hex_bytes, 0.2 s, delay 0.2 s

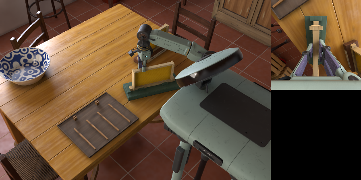R 56 1217 1291, 0 100 0, -30 0 95, 17. Camera 1406, 1 74 68, 100 -1 0

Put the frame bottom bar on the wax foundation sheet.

7FE8017EC8017F88077E0
